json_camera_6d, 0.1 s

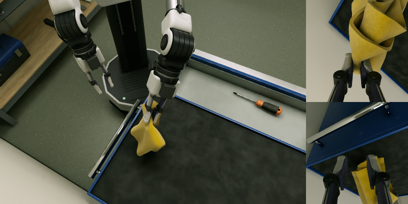R -162 -54 779, 26 71 65, 82 -52 23, 30. L -7 44 681, -31 84 44, 91 13 39, 9. Camera 1766, -5 -48 -88
{"right": {"position": [-0.162, -0.054, 0.779], "rotation": [-0.508, -0.475, 0.719, 0.820, -0.522, 0.235], "gripper": 0.030}, "left": {"position": [-0.007, 0.044, 0.681], "rotation": [-0.275, -0.519, 0.809, 0.910, 0.131, 0.393], "gripper": 0.009}}

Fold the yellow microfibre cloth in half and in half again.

{"right": {"position": [-0.162, -0.054, 0.779], "rotation": [-0.508, -0.475, 0.718, 0.820, -0.522, 0.235], "gripper": 0.030}, "left": {"position": [-0.005, 0.044, 0.681], "rotation": [-0.276, -0.519, 0.809, 0.909, 0.131, 0.395], "gripper": 0.005}}
